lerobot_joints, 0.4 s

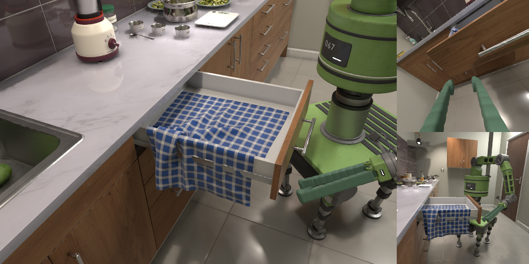R joints -65 85 77 -78 62 7, 556 397 737, 77 -39 -51, -61 -69 -39, 60. Torso joints 73. Camera 1032 887 1440, -24 -75 -61, -94 33 -4
{"j1.pos": -65.2, "j2.pos": 85.2, "j3.pos": 77.1, "j4.pos": -78.1, "j5.pos": 61.6, "j6.pos": 7.0, "grip.pos": 43, "t1.pos": 72.6}

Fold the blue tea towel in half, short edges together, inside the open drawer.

{"j1.pos": -64.7, "j2.pos": 93.8, "j3.pos": 70.6, "j4.pos": -83.7, "j5.pos": 65.7, "j6.pos": -4.9, "grip.pos": 43, "t1.pos": 72.6}
